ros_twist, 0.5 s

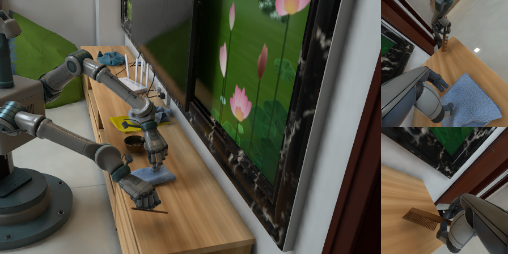R 823 -204 448, 30 -5 -95, 95 -10 31, 0, tips 18 36 104, 19 58 105, 7 32 70, -8 29 64, -17 30 57. L 691 75 433, 6 6 -100, -77 63 -1, 36, tips 15 -22 122, 23 -73 123, 6 -73 123, -8 -31 78, -18 -32 70. Camera 1298 -1118 1256, -33 84 -44, 91 40 8

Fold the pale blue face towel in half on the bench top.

right_twist: {linear: {x: 0.000, y: 0.001, z: 0.001}, angular: {x: 0.00, y: 0.00, z: 0.00}}
right_gripper: {position: 0.000}
right_thumb: {thumb_x: 0.000, thumb_y: 0.000, thumb_z: 0.000}
right_index: {index_x: 0.000, index_y: 0.000, index_z: 0.000}
right_middle: {middle_x: 0.000, middle_y: 0.000, middle_z: 0.000}
right_ring: {ring_x: 0.000, ring_y: 0.000, ring_z: 0.000}
right_little: {little_x: 0.000, little_y: 0.000, little_z: 0.000}
left_twist: {linear: {x: -0.119, y: 0.100, z: 0.005}, angular: {x: -0.13, y: 0.10, z: 0.01}}
left_gripper: {position: 0.036}
left_thumb: {thumb_x: 0.000, thumb_y: 0.000, thumb_z: 0.000}
left_index: {index_x: 0.000, index_y: 0.000, index_z: 0.000}
left_middle: {middle_x: 0.000, middle_y: 0.000, middle_z: 0.000}
left_ring: {ring_x: 0.000, ring_y: 0.000, ring_z: 0.000}
left_little: {little_x: 0.000, little_y: 0.000, little_z: 0.000}
